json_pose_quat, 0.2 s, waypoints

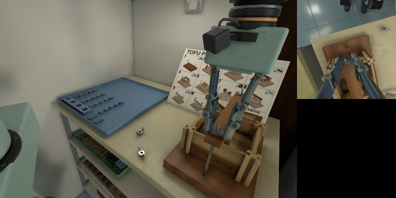R 442 -95 198, -1 0 -100, -36 93 0, 27. Base. Camera 189 -236 382, 45 77 -46, 87 -50 2
{"arm": {"position": [0.442, -0.095, 0.198], "rotation": [0.003, 0.183, -0.983, -0.002], "gripper": 0.027}, "base": [0.000, 0.000, 0.000]}

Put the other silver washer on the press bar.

{"arm": {"position": [0.442, -0.095, 0.195], "rotation": [0.002, 0.182, -0.983, -0.001], "gripper": 0.021}}
